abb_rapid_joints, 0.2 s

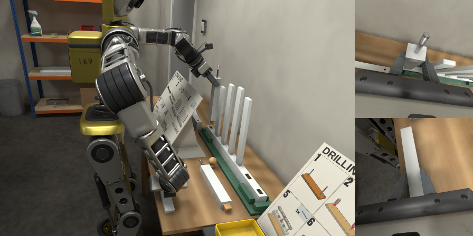R joints 59 93 -122 102 -30 41 41, 177 -342 20, 0 71 -71, 100 0 0, 29. L joints 87 16 -90 117 -137 99 98, 450 -2 276, 71 1 -71, 1 -100 0, 36. Torso joints 477. Base. Camera 43 -1019 588, 22 88 -41, 98 -21 5
T_ROB_R: MoveAbsJ [58.7,92.6,-122.4,102.4,-29.7,41.4,41.3], vmax, fine, tool0;
T_ROB_R: g_MoveTo 28.9;
T_ROB_L: MoveAbsJ [87.2,15.6,-89.9,117.4,-137.1,99.0,98.5], vmax, fine, tool0;
T_ROB_L: g_MoveTo 35.6;
Set_torso [477.3];
Set_base [0.0,0.0,0.0];

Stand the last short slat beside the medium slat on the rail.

T_ROB_R: MoveAbsJ [59.2,96.2,-119.6,105.9,-35.2,42.6,46.3], vmax, fine, tool0;
T_ROB_R: g_MoveTo 0.3;
T_ROB_L: MoveAbsJ [87.2,15.6,-89.9,117.5,-137.1,99.1,98.5], vmax, fine, tool0;
T_ROB_L: g_MoveTo 25.6;
Set_base [-0.1,0.0,0.0];
